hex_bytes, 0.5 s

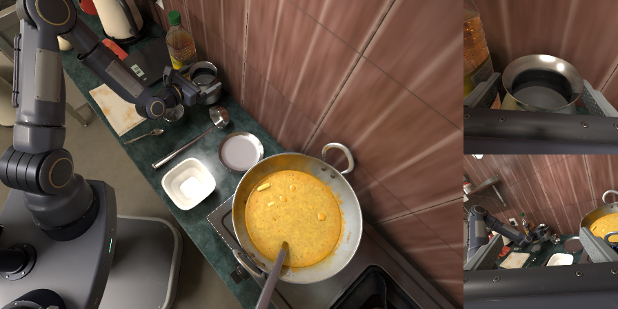R -179 414 -74, 29 7 95, 90 33 -30, 110. L -93 732 592, 65 26 71, 74 0 -68, 110. Camera 841, 0 92 39, 100 0 0

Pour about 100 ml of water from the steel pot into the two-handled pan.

8008008008008008000008097F77F1800800800000
